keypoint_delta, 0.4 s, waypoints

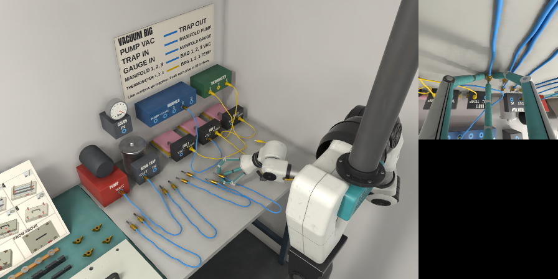R 53 1084 1066, -62 71 34, -73 -36 -59, 22, tips 0 -17 199, 16 9 199, -15 9 200. Base. Camera 1101, 0 64 77, 100 0 0

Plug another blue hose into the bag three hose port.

R500504499494497496509504509t500505500i495497500m505497500 B500500500
